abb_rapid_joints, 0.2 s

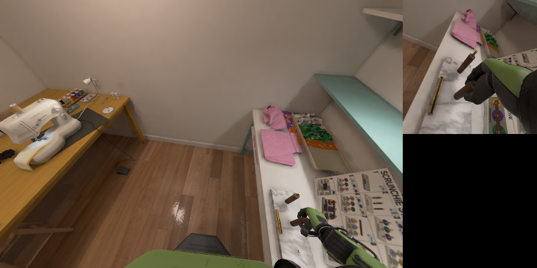R joints -48 61 110 -36 80, 281 -439 864, 0 0 -100, 91 -41 0, 17, tips 13 30 124, 24 62 125, 6 60 124, -10 42 56. Torso joints 830. Base. Head 5 48. Camera 128 6 1584, 67 6 -74, 9 -100 0
MoveAbsJ [-47.6,61.4,109.7,-36.2,80.2], vmax, fine, tool0;
g_MoveTo 16.5;
Set_thumb [13.4,29.6,123.9];
Set_index [23.9,62.0,125.2];
Set_middle [6.3,60.2,124.3];
Set_ring [-10.0,42.2,56.2];
Set_torso [830.3];
Set_base [0.0,0.0,0.0];
Set_head [4.9,48.0];

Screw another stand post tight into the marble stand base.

MoveAbsJ [-44.5,57.6,111.3,-45.0,83.2], vmax, fine, tool0;
g_MoveTo 1.9;
Set_thumb [16.4,37.5,122.0];
Set_index [22.9,59.1,124.1];
Set_middle [6.3,59.1,124.3];
Set_ring [-10.0,42.2,56.1];
Set_head [5.0,48.1];
